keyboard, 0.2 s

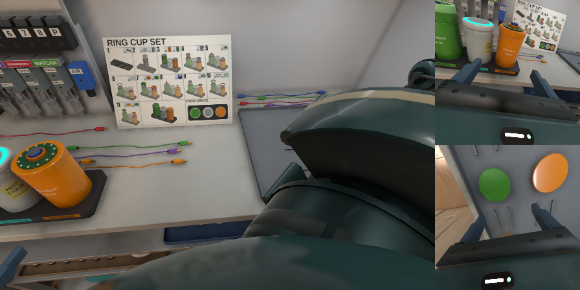R 435 397 380, -1 100 0, -13 0 99, 98. L -384 358 97, 1 18 98, 100 0 -1, 105. Base. Head -48 46. Camera 485, 0 72 70, 100 0 0

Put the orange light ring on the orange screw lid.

R> d55 f9 s2 e1
